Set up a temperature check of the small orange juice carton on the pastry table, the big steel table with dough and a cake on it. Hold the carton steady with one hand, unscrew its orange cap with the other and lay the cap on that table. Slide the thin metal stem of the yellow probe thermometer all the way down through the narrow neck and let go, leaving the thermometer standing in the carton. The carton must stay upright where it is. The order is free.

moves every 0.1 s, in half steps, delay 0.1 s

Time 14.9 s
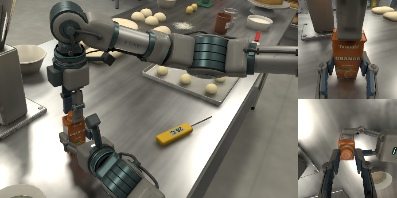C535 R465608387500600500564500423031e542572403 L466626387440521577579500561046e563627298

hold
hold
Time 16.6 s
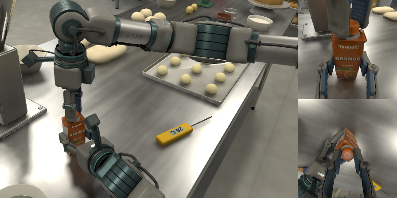C535 R465608387500600500500500600026e542564408 L465626387440521577579500561046e563627298

R501496496498390499500
R501496496498390499500
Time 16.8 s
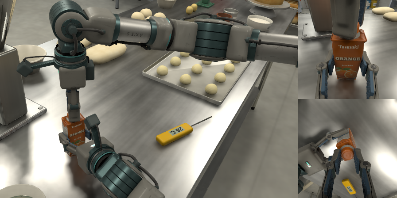C535 R465607387500600501469499595026e542563409 L465626387440521577579499561046e563627298

R502496494500390500500
R502496494500390500500e497498495
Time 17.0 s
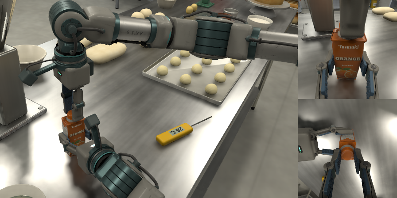C535 R465607387500600501433500575026e542562409 L465626387440521577579499561046e563627298

R502496494498388499500
R502496494498388499500
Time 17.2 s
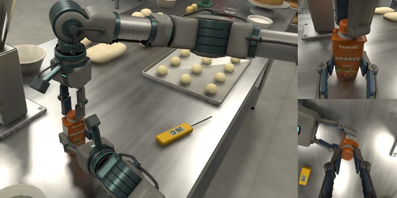C535 R465607387499600501405499532026e542561410 L465626387440521577579499561046e563627298

R502496494498390499500
R502496494498390499500
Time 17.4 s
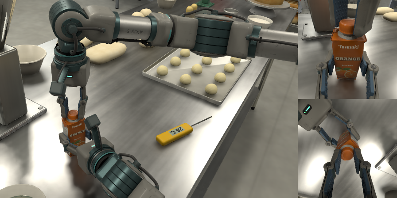C535 R465607387500600500401500490026e542561410 L466626387440521577579500561046e563627298

R502496494500388500500
R504496495500390500500
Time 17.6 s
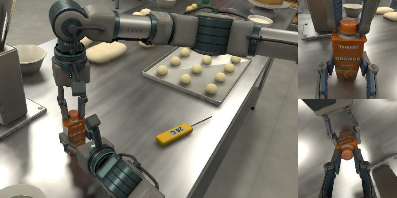C535 R465607387500600500413500451026e542560410 L466626387440521577579500561046e563627298

R504496495500390500500
R503494497500396500500
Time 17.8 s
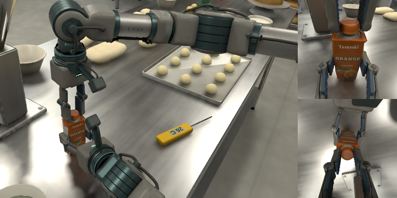C535 R465607387500600500441500419026e542559410 L466626387440521577579500561046e563627298

R502488494500436500500
R504482495500478500500
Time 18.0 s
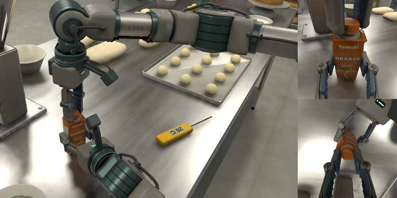C535 R465607387499600500477500403026e542558411 L466626387440521577579500561046e563627298

hold
R503492497
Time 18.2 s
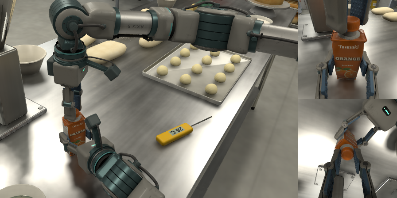C535 R465606387499600500487500401026e542557411 L466626387440520577579500561046e563627298

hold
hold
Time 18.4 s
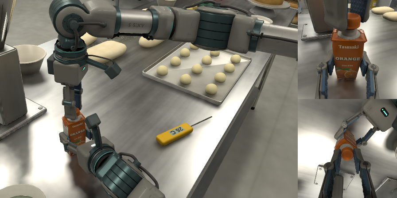C535 R465605387499600500487500401026e542557411 L466626387440521577579500561046e563627298

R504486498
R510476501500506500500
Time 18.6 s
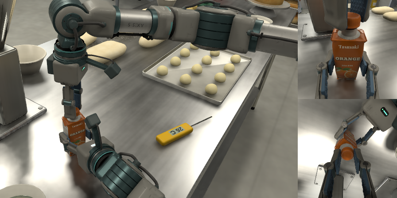C535 R465605387500600500486500401026e542557411 L465626387440521577579500561046e563627299

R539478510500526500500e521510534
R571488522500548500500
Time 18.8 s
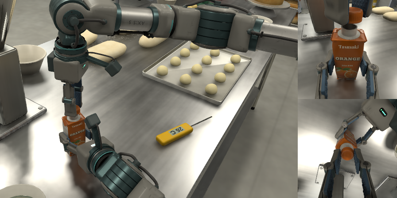C535 R466603387499600500485500401027e543556412 L465626387440521577579500561046e563627299

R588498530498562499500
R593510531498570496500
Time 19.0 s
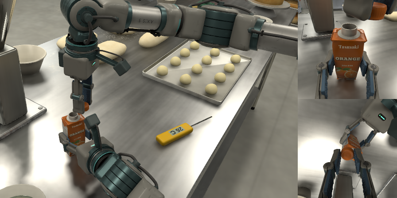C535 R473602389498600500468500405027e548558419 L465626387440521577579500561046e562627298

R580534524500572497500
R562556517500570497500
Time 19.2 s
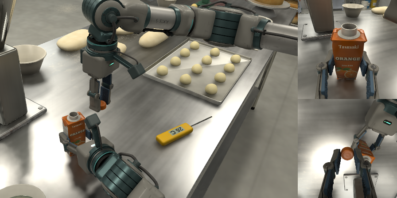C535 R480602392499600500451499413027e554561428 L466626387440521577579500561046e562627298

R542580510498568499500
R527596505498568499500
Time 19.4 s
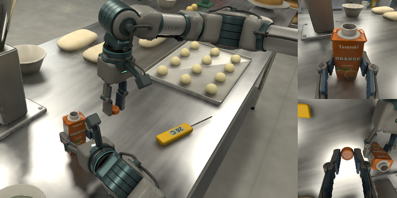C535 R490609395499600500425500434027e560566432 L466626387440521577579500561046e562627298

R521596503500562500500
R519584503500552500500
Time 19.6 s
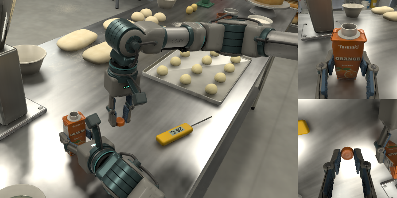C535 R492617396500600500414500450027e563571433 L466626387440521577579500561046e562627298

R513560501500536500500
R506534500502520501500
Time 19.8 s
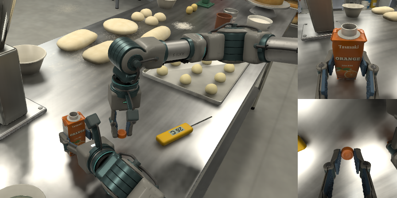C535 R494627397500600500405500470026e566576434 L465626387440521577579500561046e562627298

R501518498502510501500
R500510497500504500518
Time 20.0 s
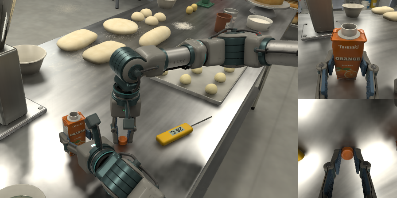C535 R495633397500600500402500482026e566579433 L466626387440521577579500561046e562627298

R501504496500502500500
hold
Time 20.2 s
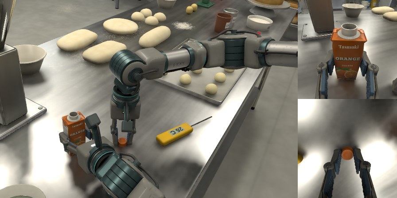C535 R495635397500600500401500485027e566579433 L466626387440521577579500561046e562627298

hold
R501496498
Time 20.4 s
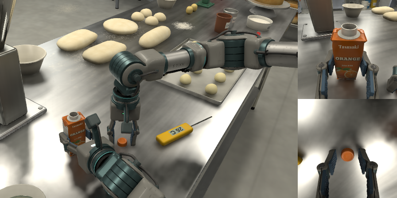C535 R495636397500600500401500485044e566580433 L466626387440521577579500561046e562627298

hold
hold
R501480496
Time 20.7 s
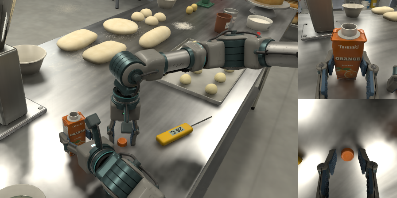C535 R495636397500600500401500485044e567580433 L466626387440521577579500561046e562627298

R504464495499502502507
R513450501497508503500
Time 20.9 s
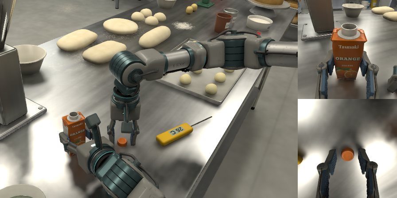C535 R495635397500600500401500485044e566579433 L466626387440521577579500561046e562627298

R526444507495520506516
R542448513488536511500
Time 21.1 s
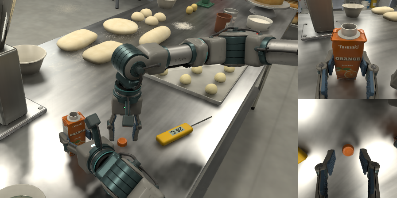C535 R496630397499600499401499488051e568577435 L465626387440521577579500561046e562627298

R555462516483550514512
R564472521478556513500
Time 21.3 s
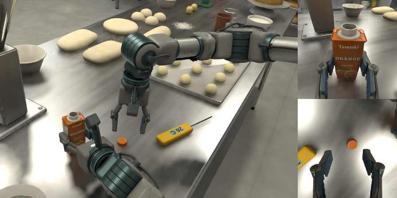C535 R500624399494600495400494501061e573576439 L465626387440521577579500561046e562627298

R571478525475558510505
R575488523472558510500
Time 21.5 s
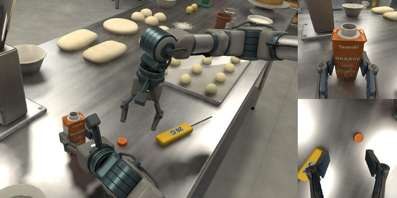C535 R507621401487599490403490522071e583577445 L466626387440521577579500561046e562627298

R579496522472556510500
R585508524472554508500
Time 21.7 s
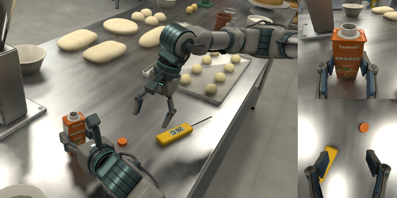C535 R513620403482597485409489539074e596576450 L466626387440521577579500561046e562627298

R584516526472550505500
R569516521476538503500
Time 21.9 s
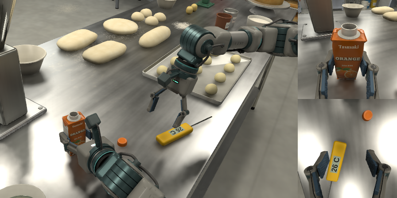C535 R524621407473594479422491562074e610574453 L466626387440521577579500561046e562627298

R551512515482526503500
R526504507489514501500
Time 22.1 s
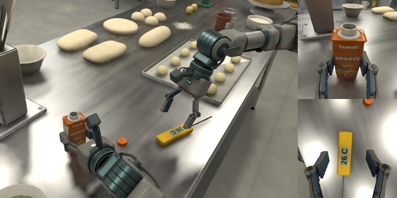C535 R532623410467591475433497574074e623570455 L466626387440521577579500561046e562627298

hold
R500498497
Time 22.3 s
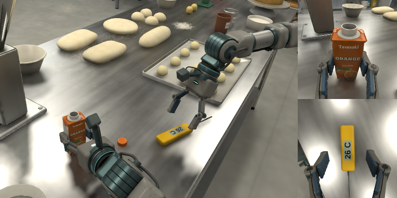C535 R535624411465590473438500578074e628567455 L466626387440521577579500561046e562627298

hold
hold
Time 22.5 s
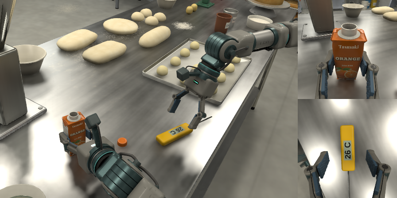C535 R535624411465590472438500579074e628567455 L465626387440521577579500561046e562627298

hold
R498510496
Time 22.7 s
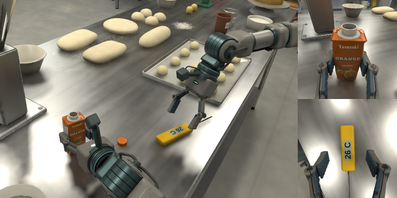C535 R535624411465590472438500578074e628567455 L466626387440521577579500561046e562627298

R495524493501500498496
R494536492
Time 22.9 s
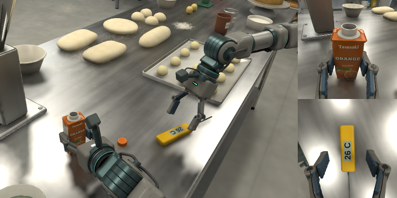C535 R535626411466590472438501578074e627568455 L466626387440521577579500561046e562627298

R494540492502500501495
R495534490
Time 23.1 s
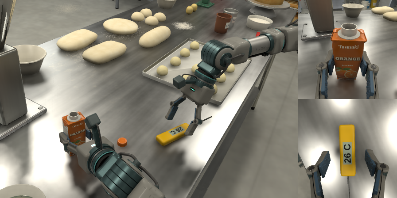C535 R534631410466590472438501578068e626570454 L466626387440521577579500561046e562627298

R498520493
R500506494
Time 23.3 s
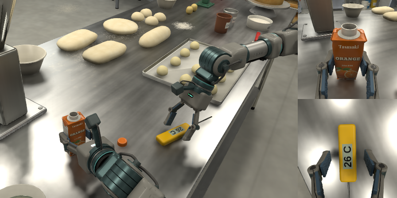C535 R533634409466590473438500578067e625572454 L466626387440521577579500561046e562627298

hold
hold
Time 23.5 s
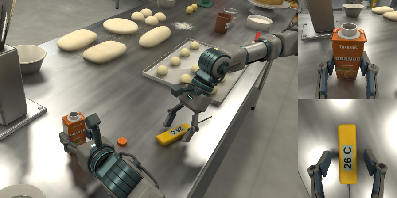C535 R533635409466590473438500578067e625573454 L466626387440521577579500561046e562627298

R501498498500500500460
R501498498500500500460
R501496498500500500460
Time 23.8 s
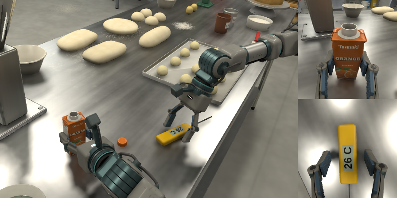C535 R533635409466590473438500578067e625573454 L466626387440521577579500561046e562627298

R500496497500500500471
hold
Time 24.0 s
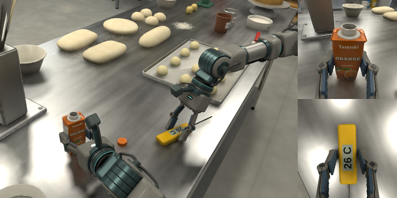C535 R533635409466590473438500578035e625573454 L466626387440521577579500561046e562627298

hold
R503496497
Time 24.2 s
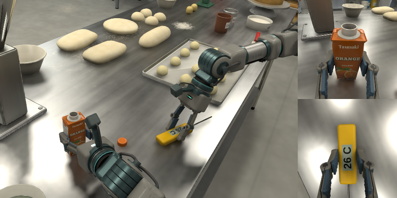C535 R533635409466590472438500578035e625573454 L466626387440521577579500561046e562627298

hold
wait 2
R500480497
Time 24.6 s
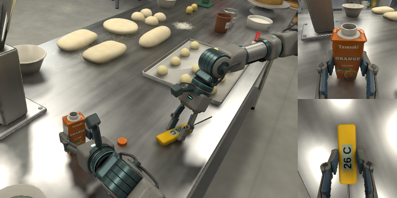C535 R533635409466590473438500578035e625573454 L466626387440521577579500561046e562627298

R498462496
R494444495497500503500
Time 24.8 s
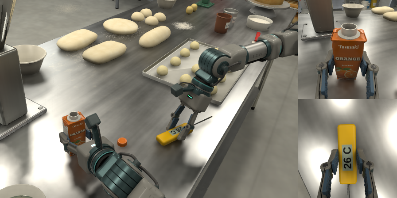C535 R533634409466590473438500578035e625573454 L466626387440521577579500561046e562627298

R487432494493498508500
R471428488484496515500
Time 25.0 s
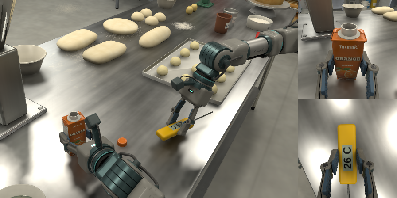C535 R532628409465589472438500578035e625571454 L466626387440521577579500561046e562627298

R453432480473494522500
R442434478468492528500
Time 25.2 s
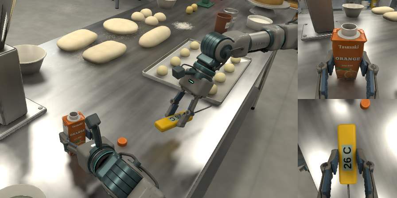C535 R531622409462587469437500578035e625569455 L466626387440521577579500561046e562627298

R439432479467492532500
R440432477465494533500
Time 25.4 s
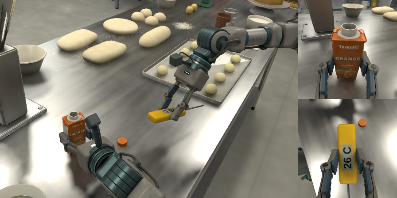C535 R523614406454577456434504575035e624570454 L466626387440521577579500561046e562627298

R440432477465494533500
R439432479465494533500
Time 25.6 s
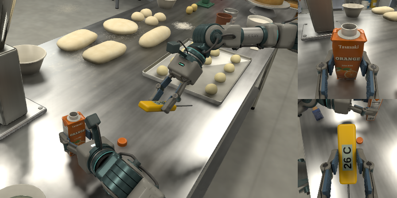C535 R516607404447565445432506573035e622572454 L466626387440521577579500561046e562627298

R436432479467494532500
R436434479467494532500
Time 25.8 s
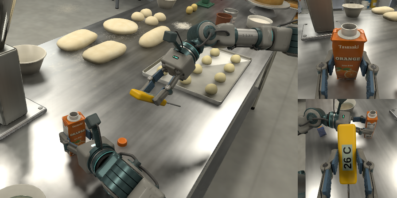C535 R509599402441550436429506570035e619576453 L466626387440521577579500561046e562627298

R436434479465494533500
R438434477465496533500
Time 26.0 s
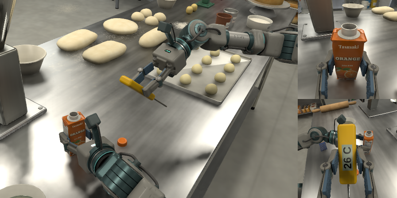C535 R504594400439538431427507568035e614581451 L466626387440521577579500561046e562627298

R440434474467496532500
R442432476467496532500
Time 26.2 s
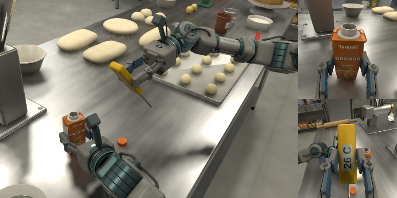C535 R495585398437517424424506565035e608589447 L466626387440521577579500561046e562627298

R440432477467496532500
R443430477467496532500
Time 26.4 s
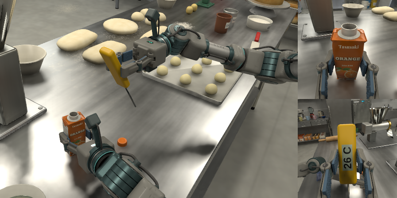C535 R488578396437500422422505563035e601595442 L466626387440521577579500561046e562627298

R445432478467498532500
R446448479471498527500
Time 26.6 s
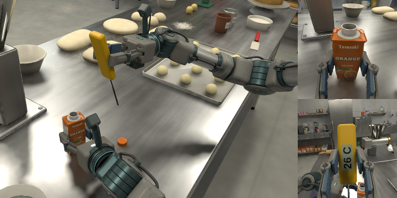C535 R483573394439487422421504561035e592601435 L466626387440521577579500561046e562627298

R451470481479498521500
R459494483485500514500
